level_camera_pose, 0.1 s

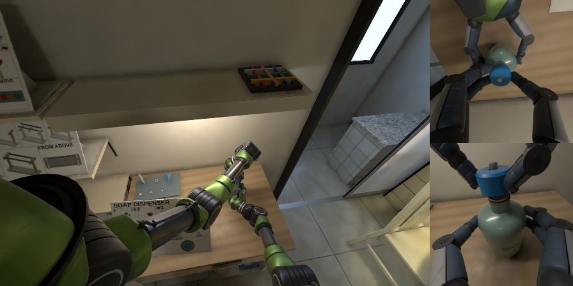R 100 880 529, -13 31 94, 99 0 13, 70, tips 0 -43 145, 12 43 146, -12 44 147. L 96 810 534, 4 100 -1, -99 4 9, 26, tips 0 22 145, 12 -21 146, -12 -21 146. Base. Camera 970, 0 71 71, 100 0 0
R525720382487531594599500513070t500500500i500500500m500500500 L524703383504600499401504509026t500500500i500500500m500500500 B500500500

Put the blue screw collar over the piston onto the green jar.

R525720382487531594599500513055t500529494i500476496m500476496 L524706384504600499401504509011t500477491i500519492m500520492
